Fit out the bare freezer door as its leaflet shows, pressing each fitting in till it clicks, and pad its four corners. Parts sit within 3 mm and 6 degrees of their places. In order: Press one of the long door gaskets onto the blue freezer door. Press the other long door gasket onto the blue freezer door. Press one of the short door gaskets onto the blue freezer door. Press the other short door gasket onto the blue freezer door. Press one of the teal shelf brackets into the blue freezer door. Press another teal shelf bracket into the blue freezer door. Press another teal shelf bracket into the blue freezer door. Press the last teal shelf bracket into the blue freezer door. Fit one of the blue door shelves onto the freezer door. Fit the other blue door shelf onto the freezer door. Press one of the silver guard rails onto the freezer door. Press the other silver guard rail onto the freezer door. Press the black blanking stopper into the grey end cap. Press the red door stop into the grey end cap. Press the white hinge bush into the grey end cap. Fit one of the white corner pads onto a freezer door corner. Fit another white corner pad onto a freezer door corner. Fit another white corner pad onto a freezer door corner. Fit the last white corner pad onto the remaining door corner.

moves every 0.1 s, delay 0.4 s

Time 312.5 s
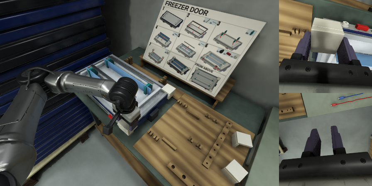C549 R584563201527592528572500431025e602556122 L489624318500600500426499567057e410585338 E544548

L500500500
hold
hold
hold
hold
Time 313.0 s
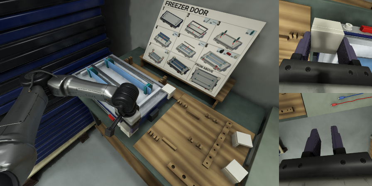C549 R584563201527592528572500431025e602556122 L490630319500600500428499569057e410588338 E544548

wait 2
L501503504
L502506507500501500500
L502507506
L501506504
L500504502
L500502502
L500501503
L500500504500500500514
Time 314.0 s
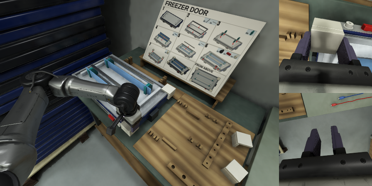C549 R584563201527592528572500431025e602556122 L490632321499600500428499570057e410588337 E544548

L501499503500500500510
L501499503
hold
hold
hold
